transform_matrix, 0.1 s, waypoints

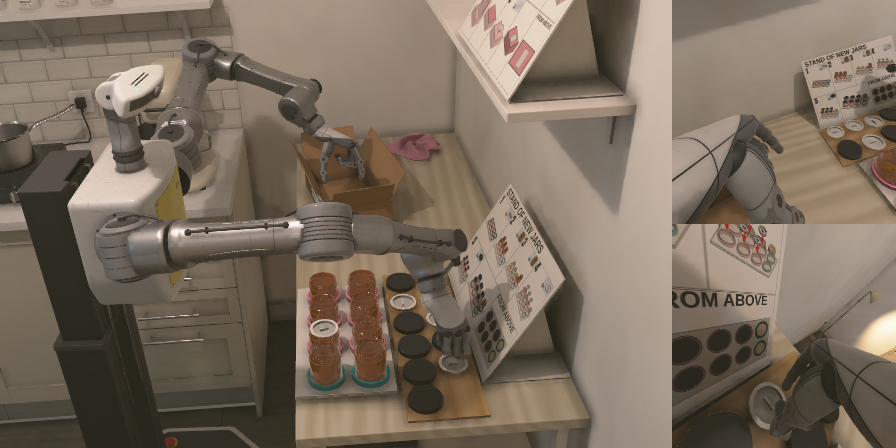R 730 -164 49, -1 0 -100, 42 -91 0, 6, tips 17 35 122, 18 67 124, 7 47 80, -11 44 71. L 500 361 228, 4 -34 -94, -99 -13 0, 55, tips 11 -2 134, 16 -100 136, 7 -47 80, -11 -44 71. Base. Camera 539 -1391 1101, -3 86 -50, 100 1 -5
right matrix: 0.906 0.424 -0.006 0.730 0.424 -0.906 -0.003 -0.164 -0.006 0.000 -1.000 0.049; gripper: 0.006; thumb: 0.017 0.035 0.122; index: 0.018 0.067 0.124; middle: 0.007 0.047 0.080; ring: -0.011 0.044 0.071
left matrix: 0.118 -0.992 0.044 0.500 -0.931 -0.126 -0.342 0.361 0.345 -0.001 -0.939 0.228; gripper: 0.055; thumb: 0.011 -0.002 0.134; index: 0.016 -0.100 0.136; middle: 0.007 -0.047 0.080; ring: -0.011 -0.044 0.071
base: 0.000 0.000 0.000

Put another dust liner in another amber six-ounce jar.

right matrix: 0.905 0.425 0.004 0.731 0.425 -0.905 0.000 -0.163 0.004 0.002 -1.000 0.033; thumb: 0.017 0.034 0.122; middle: 0.007 0.047 0.079
left matrix: 0.123 -0.991 0.044 0.500 -0.932 -0.130 -0.339 0.361 0.342 0.001 -0.940 0.228; gripper: 0.057; thumb: 0.011 -0.001 0.134; index: 0.016 -0.100 0.135; middle: 0.007 -0.047 0.079; ring: -0.011 -0.044 0.070
